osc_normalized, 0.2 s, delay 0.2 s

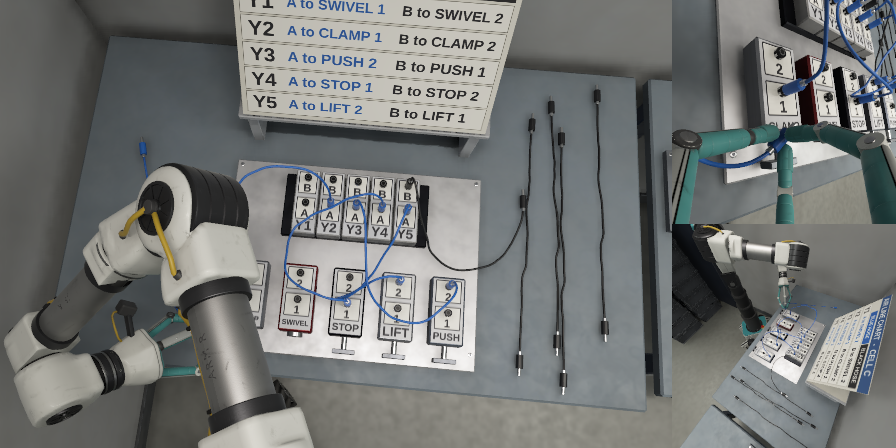R 332 -270 68, -15 -74 -66, -91 -15 38, 9, tips 0 -12 199, 7 4 198, -10 7 200. Base. Camera 148 -366 1083, 19 -15 -97, -64 -77 -1

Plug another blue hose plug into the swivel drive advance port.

[0.008, -0.005, -0.041, 0.000, 0.000, 0.000, 1.00, 0.000, 0.000, 0.000, 0.000, 0.000, 0.000, 0.000, 0.000, 0.000, 0.000, 0.000, 0.000]
